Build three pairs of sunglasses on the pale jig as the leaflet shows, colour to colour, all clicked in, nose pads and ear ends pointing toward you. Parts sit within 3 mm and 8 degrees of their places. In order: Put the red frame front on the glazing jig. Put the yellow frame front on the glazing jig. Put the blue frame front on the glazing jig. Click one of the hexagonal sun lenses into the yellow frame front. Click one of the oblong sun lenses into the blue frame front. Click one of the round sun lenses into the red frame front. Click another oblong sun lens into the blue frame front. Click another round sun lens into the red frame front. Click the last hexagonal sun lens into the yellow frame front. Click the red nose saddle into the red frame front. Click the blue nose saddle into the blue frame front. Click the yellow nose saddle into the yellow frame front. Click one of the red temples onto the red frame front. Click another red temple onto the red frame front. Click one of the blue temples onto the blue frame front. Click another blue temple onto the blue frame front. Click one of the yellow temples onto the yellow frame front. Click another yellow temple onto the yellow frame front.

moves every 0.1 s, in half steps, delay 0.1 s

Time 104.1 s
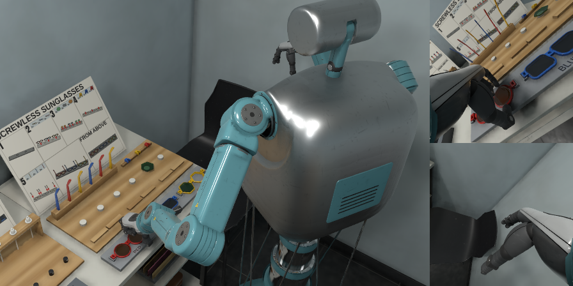C541 R581746632500600500455500589096t515488623i521606624m504606625e630752583 L463819492500600504583502445033t516487608i516421608m506457565e509731422

L500492500m500500506
L500492500m500500505
L500492500
L508492496
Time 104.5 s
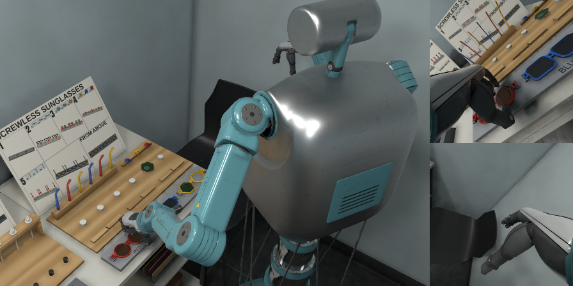C541 R581746632500600500455500589096t515488623i521606624m504606625e630752583 L463818492499600504583503445031t516485608i516421608m506457572e510730422

L519496489
L525500482m500500501
L525504482
L517506489
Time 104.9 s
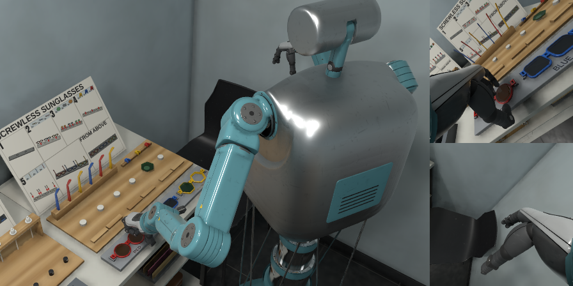C541 R581746632500600500455500589096t515488623i521606624m504606625e630752583 L465817491499600504583503445031t516485608i516421608m506457574e513729420

L508510496
L502510500
L500510500
L500508500
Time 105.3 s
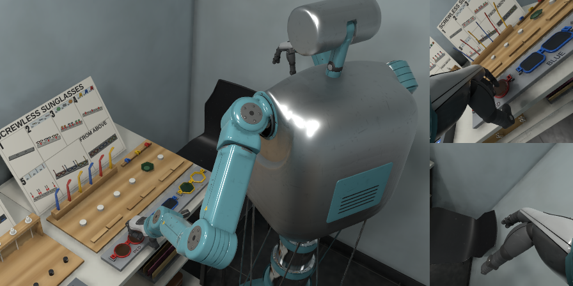C541 R581746632500600500455500589096t515488623i521606624m504606625e630752583 L468818489499600504583503445031t516485608i516421608m506457574e516730420

L500506498
L500506498i500500501
hold
L500496498
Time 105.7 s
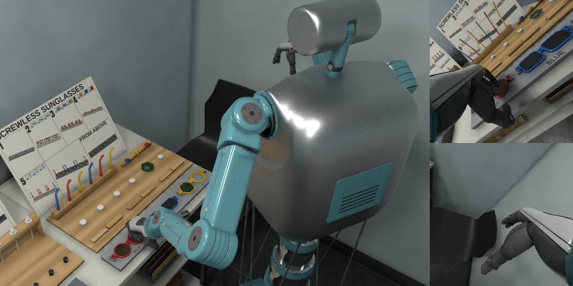C541 R581746632500600500455500589096t515488623i521606624m504606625e630752583 L468819489499600505583504444031t516485608i516422607m506457574e516731420

L502486498
L500476500i500499501
L500472500e485476491
L500478500e488480493
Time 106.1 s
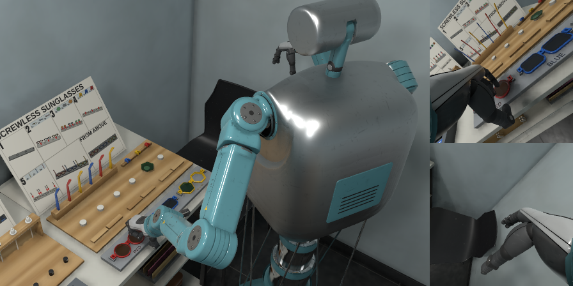C541 R581746632500600500455500589096t515488623i521606624m504606625e630752583 L468816489499600504583503445031t516485608i516421608m506457574e516729419

hold
hold
hold
L497500522500502500500
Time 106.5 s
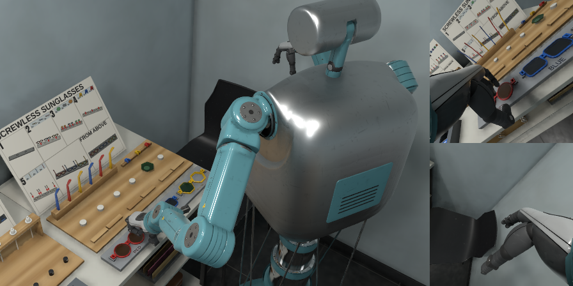C541 R581746632500600500455500589096t515488623i521606624m504606625e630752583 L468814489499600504583503445031t516485608i516421608m506457574e514726418

L497498546498504500500
L494496572498508500500
L494496591498510500500
L494496601498512498500
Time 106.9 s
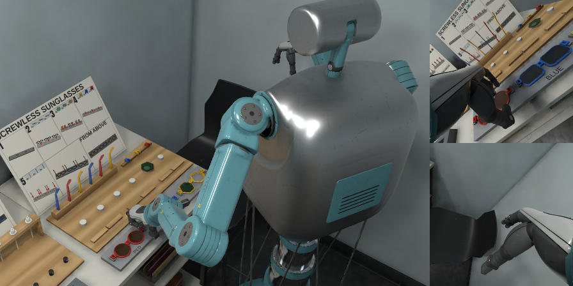C541 R581746632500600500455500589096t515488623i521606624m504606625e630752583 L467813498499600504581503442031t516485608i516421608m506457574e510730422

L494496603500512498500
L492496603500512500500e446538567
L492494603498512500500
L492494603498512500500
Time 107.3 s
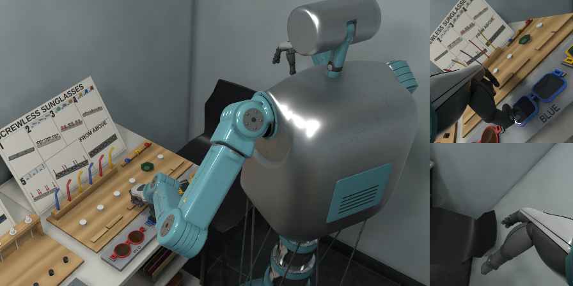C541 R581746632500600500455500589096t515488623i521606624m504606625e630752583 L466813519500600503576502435031t516485608i516421608m506457574e498739435

L494496605500512498500
L494496605500512498500
L494494603500512500500
L492494603500510500500
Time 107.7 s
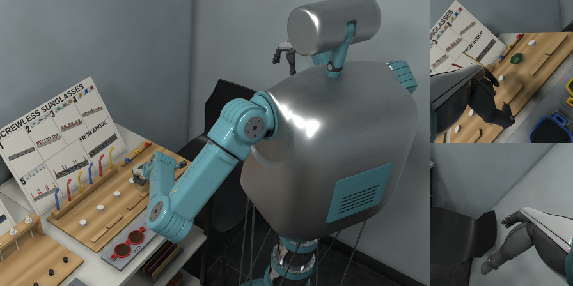C541 R581746632500600500455500589096t515488623i521606624m504606625e630752583 L465812541501600501570500429031t516485608i516421608m506457574e491747452

L494496601500510500500
L494496595500510500500
L495498580500510500500
L497504556500506500500
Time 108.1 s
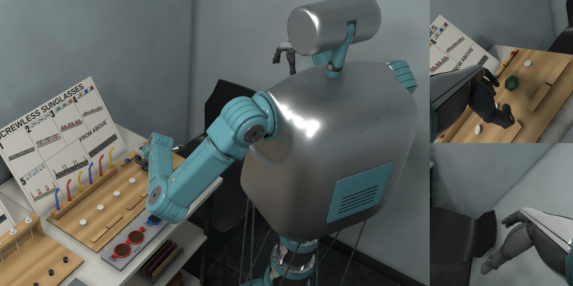C541 R581746632500600500455500589096t515488623i521606624m504606625e630752583 L463811562501600500565500424031t516485608i516421609m506457574e489753472

L500510532500504500500
L501508512
hold
hold
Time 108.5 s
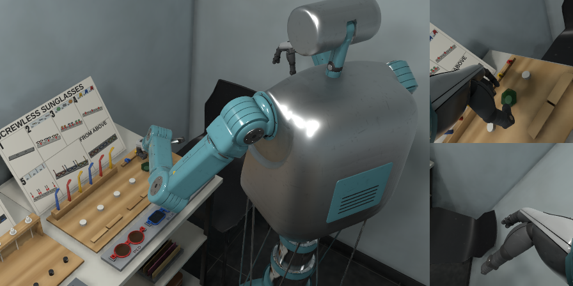C541 R581746632500600500455500589096t515488623i521606624m504606625e630752583 L463812570501600499562499422031t516485608i516421608m506457574e489754480

L500518500
L500534502500500502500
L500534502
L500524500
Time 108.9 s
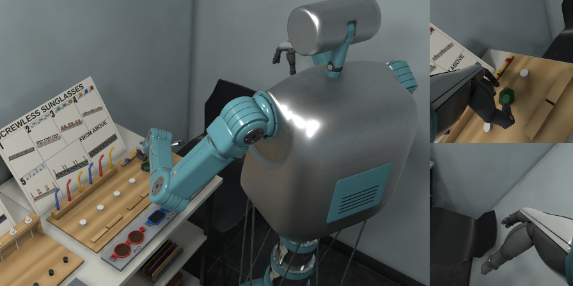C541 R581746632500600500455500589096t515488623i521606624m504606625e630752583 L463816571500600500562499422031t516485608i516421609m506457574e490755481

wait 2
L500500500
hold
Lt500497499i500503499
Lt501495499i501505499
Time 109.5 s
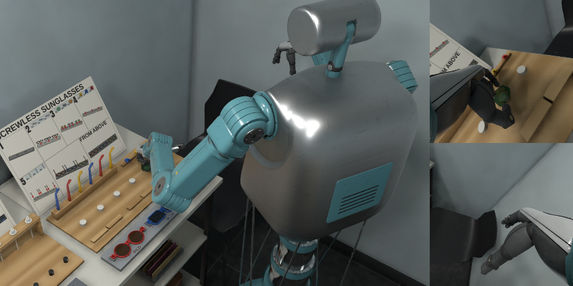C541 R581746632500600500455500589096t515488623i521606624m504606625e630752583 L463819571500600500562500422031t516485608i516421608m506457574e491755481

L500500502
Lt501495500i501505500
Li500505500
Lt500501500i500501500
Lt500499499i500502499m500500498
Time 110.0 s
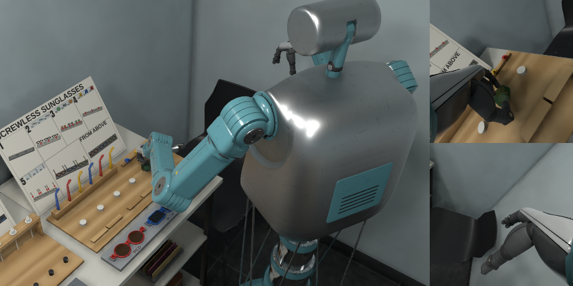C541 R581746632500600500455500589096t515488623i521606624m504606625e630752583 L463819571500600500562500422023t517480607i517427608m506457574e491755482

Lt500498499m500500497
Lt500497499i500504499m500500497
L500492500t500497499m500500497
L500482500t500496499m500500497
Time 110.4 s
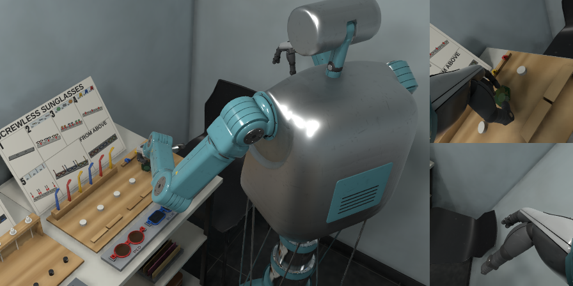C541 R581746632500600500455500589096t515488623i521606624m504606625e630752583 L463819571500600500562500422023t517480607i517427608m506457571e491755482

L500474500i501504499m500500497
L500474500m500500497
L500484500
L500494500m500500497
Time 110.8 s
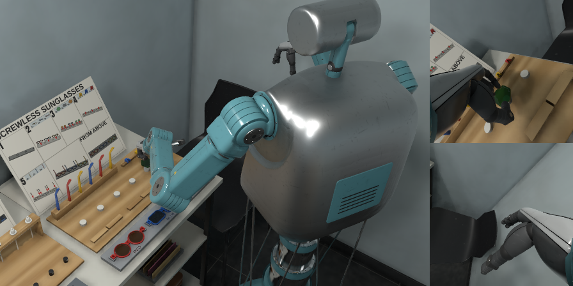C541 R581746632500600500455500589096t515488623i521606624m504606625e630752583 L463814571500600500562500422023t516480607i517427608m506457568e490755481

hold
hold
L520500495502496500500m500499499
L542500491502492500500
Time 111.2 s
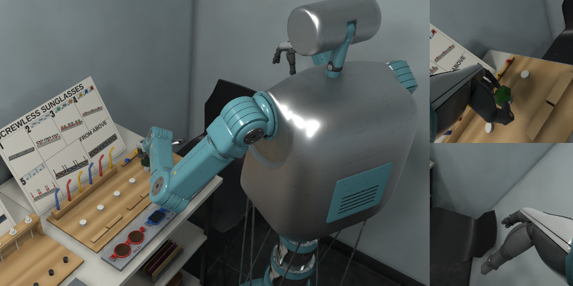C541 R581746632500600500455500589096t515488623i521606624m504606625e630752583 L463814571500600500562500422023t516480607i517427608m507457565e490754480

L567500486502486500500e535518482
L585500483502482498500
L595502480502480498500
L597502480502480498500
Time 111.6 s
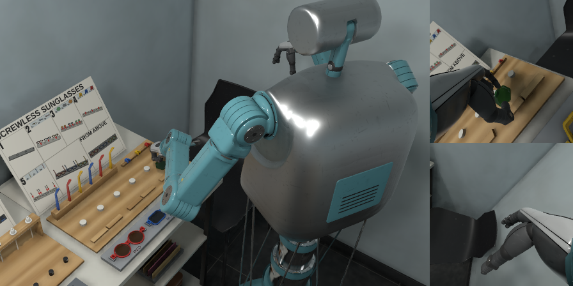C541 R581746632500600500455500589096t515488623i521606624m504606625e630752583 L476814568501600501569501428023t516480607i517427608m506456565e497758477

L597502480504480498500
L595502482504480498500
L587502483502482500500
L573506485500484500500
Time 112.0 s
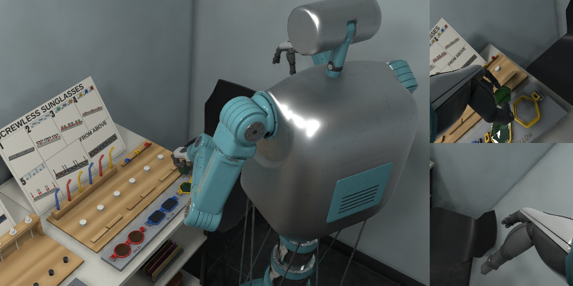C541 R581746632500600500455500589096t515488623i521606624m504606625e630752583 L499814564502600505580501440023t516480607i517427608m506456565e512764473

L549514489500490500500
L526518494
L510514497
L502506500500500498500
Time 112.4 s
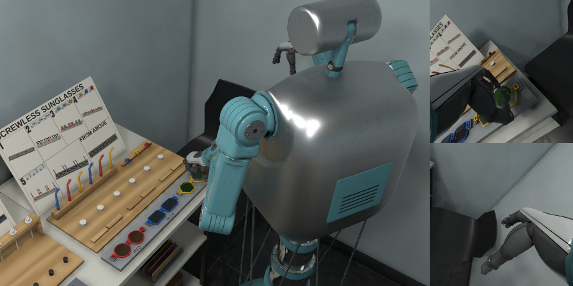C541 R581746632500600500455500589096t515488623i521606624m504606625e630752583 L508817562501600505584502445023t516480607i517427608m506456565e522766472

hold
hold
L500504502502500500500
L502508504506500498500
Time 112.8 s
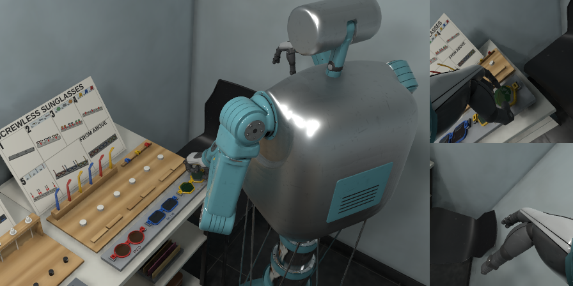C541 R581746632500600500455500589096t515488623i521606624m504606625e630752583 L508817562502600505584501445023t516480607i517427608m506456565e522766472

L502512502506500498500
L500512500504500498500
Le492500497
hold
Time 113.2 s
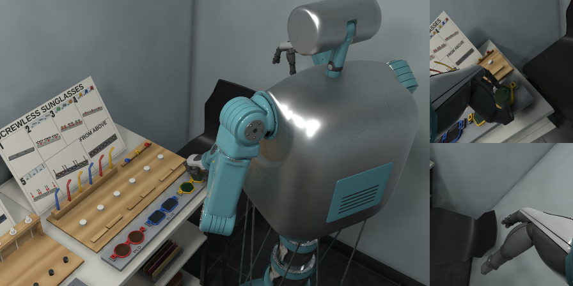C541 R581746632500600500455500589096t515488623i521606624m504606625e630752583 L508819562504600509584502446023t516480606i517427608m506456565e522766471

hold
hold
Lt500497500i500504499
Lt500499500i500501500
Lt500501500i500499500
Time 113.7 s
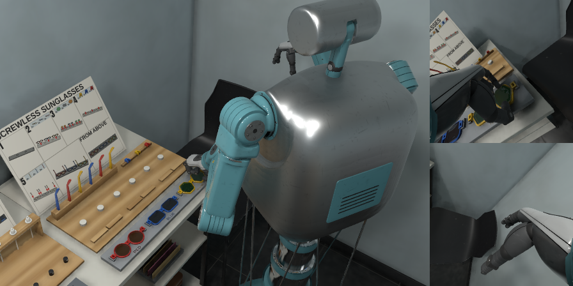C541 R581746632500600500455500589096t515488623i521606624m504606625e630752583 L508819562504600509584501445023t517480606i517427608m506456565e521766471

Lt500502500i500498500
Lt498503500i500497500
L500502500t499503500i500497500
Lt499504501i500496500
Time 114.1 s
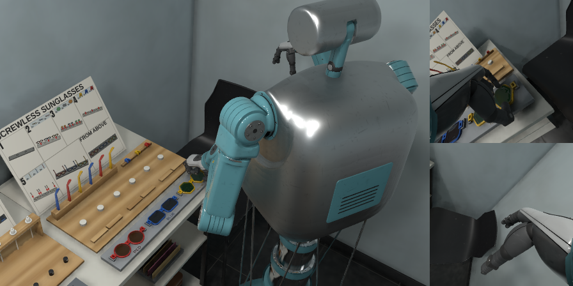C541 R581746632500600500455500589096t515488623i521606624m504606625e630752583 L508819562504600509584501445026t516481606i517425608m506456565e521766471

Lt500504501
Lt501504501
Lt501504501
hold
L500502498
L502500498t500503500
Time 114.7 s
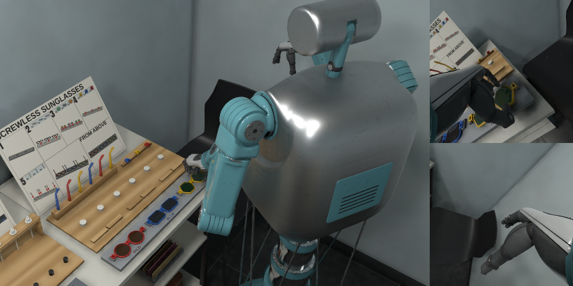C541 R581746632500600500455500589096t515488623i521606624m504606625e630752583 L508819562504600509584501445031t516484607i517421608m506456565e521766471

L502496500
L500488502502500500500t500499499i499500500m500501505
L500488500t500498499m500500506
L502490498m500500506
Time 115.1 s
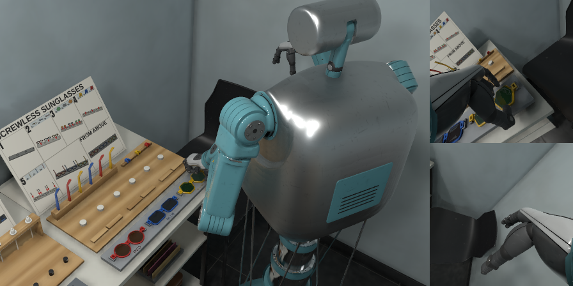C541 R581746632500600500455500589096t515488623i521606624m504606625e630752583 L508818562504600509584501445033t516487608i517421608m506456566e521766471

L512494493t500499500m500500505
L521498487
L527502484m500500502
L525504484
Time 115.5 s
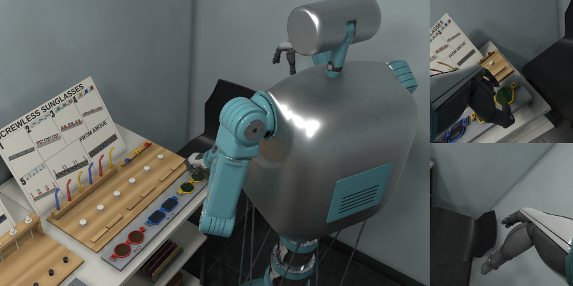C541 R581746632500600500455500589096t515488623i521606624m504606625e630752583 L510817561504600509584502445030t516485607i516421608m506456573e522766469

L515506491m500500501
L506510498
L500510500
L500508500
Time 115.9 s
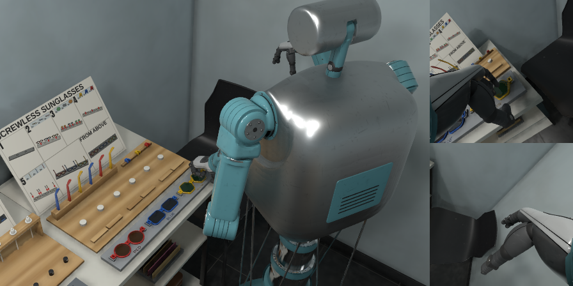C541 R581746632500600500455500589096t515488623i521606624m504606625e630752583 L514818559504600509584502445030t516485607i516421608m506456574e525766467

L500508500
hold
hold
hold
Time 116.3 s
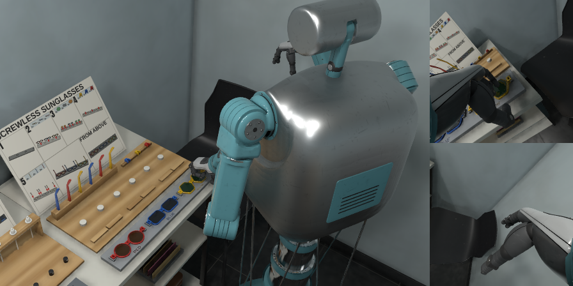C541 R581746632500600500455500589096t515488623i521606624m504606625e630752583 L514819559504599509584502446030t516485607i516422607m506456574e525766468

L500492498
L500480498
L500462500
L500454500
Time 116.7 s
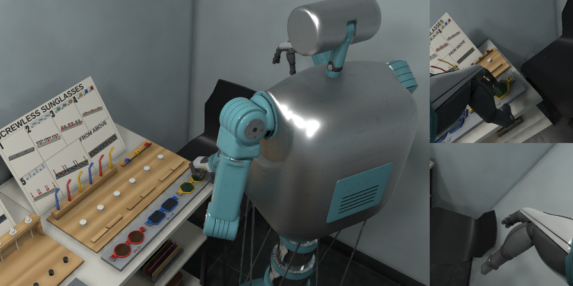C541 R581746632500600500455500589096t515488623i521606624m504606625e630752583 L514817558504600509584502445031t516485607i516421608m506456574e525766467

L500468500e492498502
hold
hold
hold
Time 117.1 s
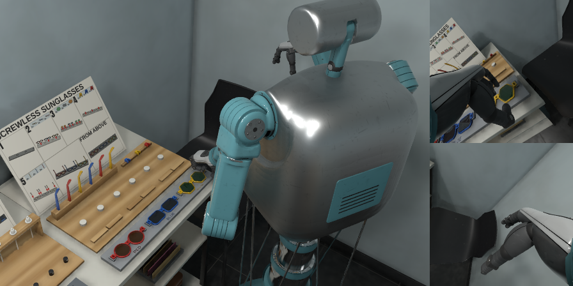C541 R581746632500600500455500589096t515488623i521606624m504606625e630752583 L514811558504600509584502445031t516485607i516421608m506456574e524765467

hold
Lt501501503i500497505
Lt502508512i498489514
Lt500518516i499479516
Lt497524511i500479509
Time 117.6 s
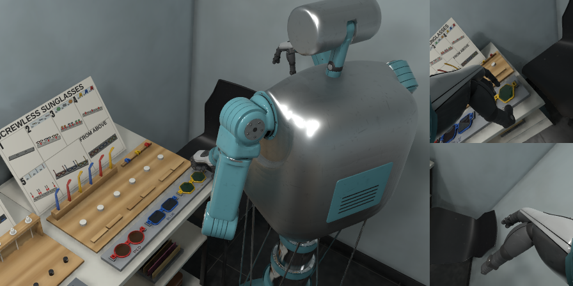C541 R581746632500600500455500589096t515488623i521606624m504606625e630752583 L514811558504600509584502445040t518489616i514412619m506456574e524766467

Lt499518504
Lt500510500i501496499
Lt500504500
hold
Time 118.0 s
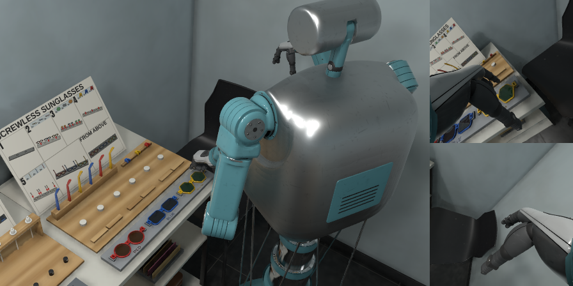C541 R581746632500600500455500589096t515488623i521606624m504606625e630752583 L514811559504600509584502445070t516512623i515395624m506456574e524766467

Li500499500
hold
hold
hold
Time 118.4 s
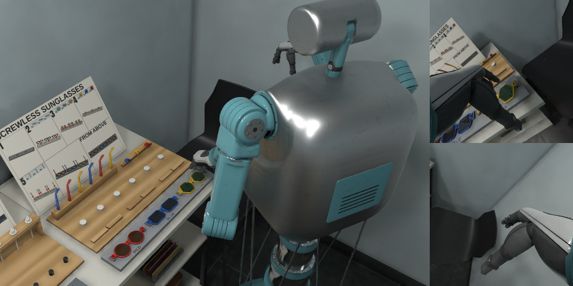C541 R581746632500600500455500589096t515488623i521606624m504606625e630752583 L514811558504600509584502445072t515512623i515394624m506456574e524766467

L481498515t500490502i500504502
L458496533498500500500t500484502i500510502
L433496550496500502500t500484501i500511501
L416494561t500488500i500513500
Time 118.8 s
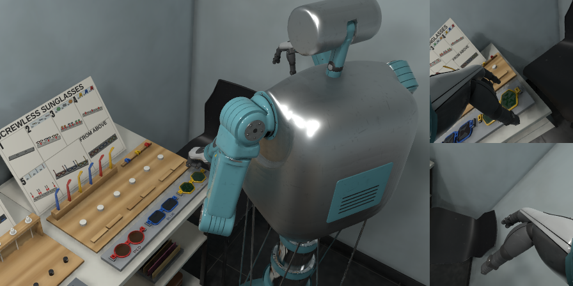C541 R581746632500600500455500589096t515488623i521606624m504606625e630752583 L508810563504600508584501446056t516500625i515402625m506456574e522766471

L410494568498502502500t500489500i500511500
L408494568496502500500t500487500i500512500e446488571
L408492568496502502500t500486500i500512500e446482573
L408492568t500489500i500512500e452478573
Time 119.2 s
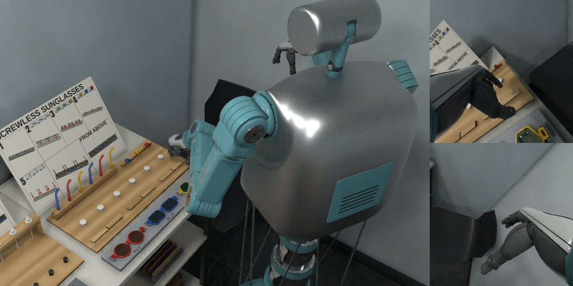C541 R581746632500600500455500589096t515488623i521606624m504606625e630752583 L491810575503600506583501445037t516488625i515415625m506456574e512765485

L410494568498500502500t500491500i500512500
L410494566498500502500t500501500i500503500
L416494563498502502500t500495499i501507499m500500498
L425496557498502502500t500498500i500504500m499500500
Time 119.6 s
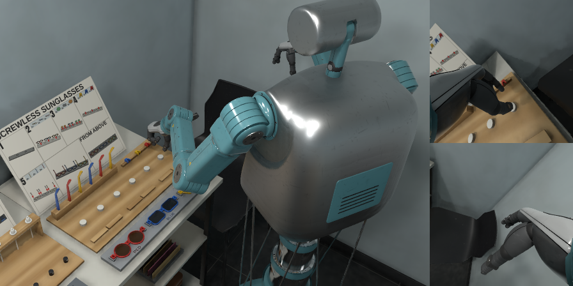C541 R581746632500600500455500589096t515488623i521606624m504606625e630752583 L469808591502600503583500444020t515477625i515428625m506456574e503759502

L446502541t500497499i500503499
L469510524t499500500i499500500m500500501
L489510509t500498500i500502500
Lt500494499i500506499m500500498
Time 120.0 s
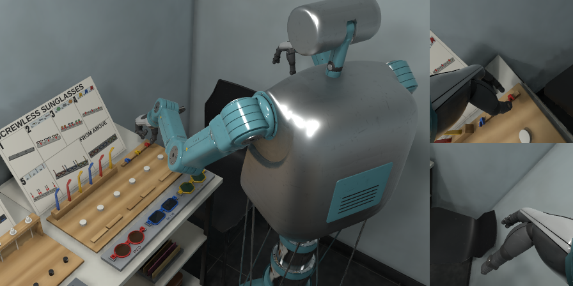C541 R581746632500600500455500589096t515488623i521606624m504606625e630752583 L459809599501600502583500444015t515474624i515432625m506457574e499752513

L500500500t500499500i500499500m500500501
Lt500502500i500498500m500500501
L500504500
L500516502
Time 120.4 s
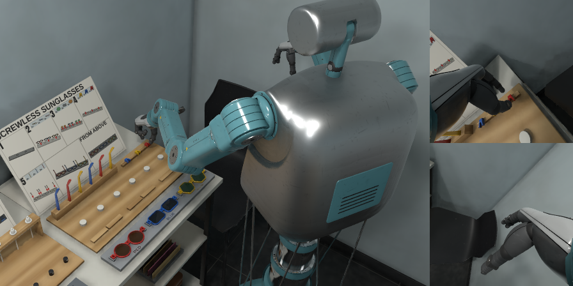C541 R581746632500600500455500589096t515488623i521606624m504606625e630752583 L459809599501600502583501444013t515473624i516432625m506457574e499752514

L500528504500498500500
L500528504
L500520502
L500512500502500500500
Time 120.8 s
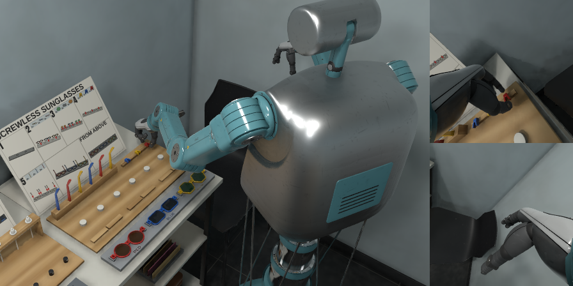C541 R581746632500600500455500589096t515488623i521606624m504606625e630752583 L459814600501600502583501444015t515474624i516432625m506457574e500752516

hold
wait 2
Lt500498500i500501500
Lt500496500i500503500
L502500500
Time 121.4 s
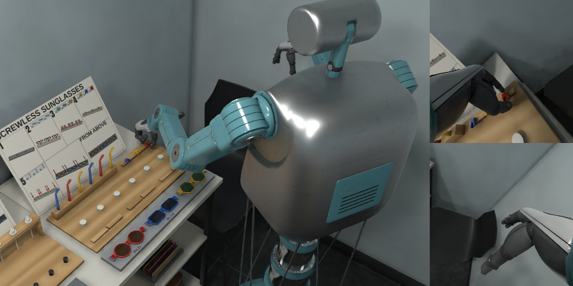C541 R581746632500600500455500589096t515488623i521606624m504606625e630752583 L459815599501600503583501444014t515473624i516433625m506457574e500752516

Lt500497500i500503500
Lt500497500i500503500
hold
Lt500497500i500503500
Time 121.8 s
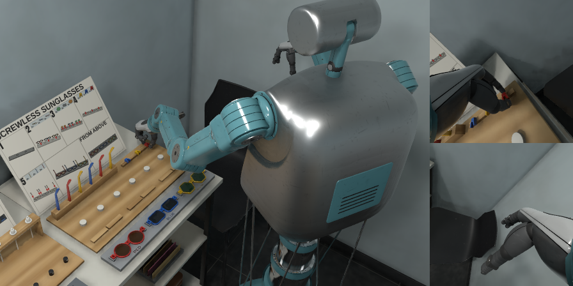C541 R581746632500600500455500589096t515488623i521606624m504606625e630752583 L459815599501600503583501444008t515469624i516436625m506457574e501752516

Lt500497500i500503500
L500498500t500501500i499500500
L500490500t500497499i500503499m500500499
L500482498t500493498i501507498m500500497
L498476498t501491497i502509497
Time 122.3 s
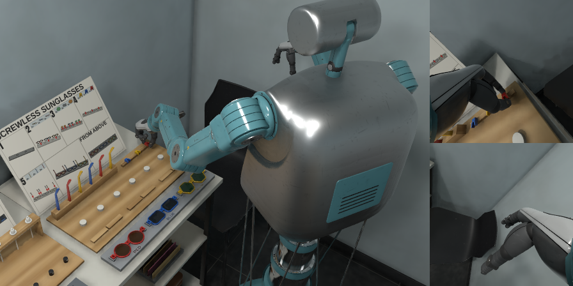C541 R581746632500600500455500589096t515488623i521606624m504606625e630752583 L459814599501600503583501444006t515468624i515438625m506457574e500752515

L498474500m500500497
L500482500t501491498i501508498m500500497
Lm500500497
Lm500500497
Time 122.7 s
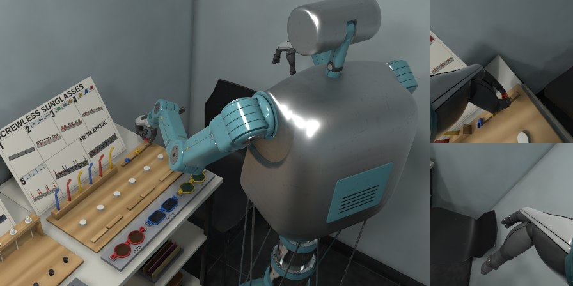C541 R581746632500600500455500589096t515488623i521606624m504606625e630752583 L459810599501600503583501444004t515467624i516438625m506456570e500752514

Lm500500497
L498500496
L499500476i501509497m500500497
L499500450
